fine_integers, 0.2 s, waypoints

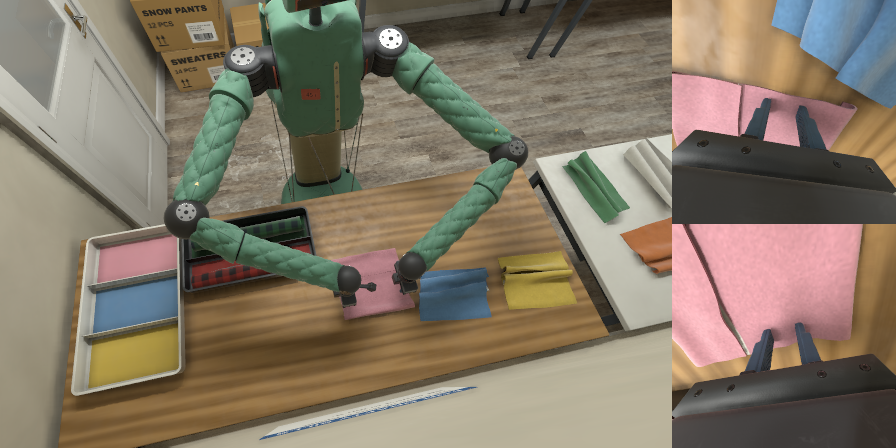R 790 -51 15, 0 0 -100, 100 0 0, 32. L 789 160 15, 0 0 -100, 100 1 0, 36. Base. Camera 1080 -156 1272, -42 9 -90, 21 98 1
78998,-5121,1489,-22166,-22252,2,3158,78880,16013,1499,22142,22271,22,3626,0,0,0

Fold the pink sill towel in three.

78934,-5147,1229,-22195,-22274,100,2191,78917,16005,1141,22266,22226,62,2659,19,-8,-1
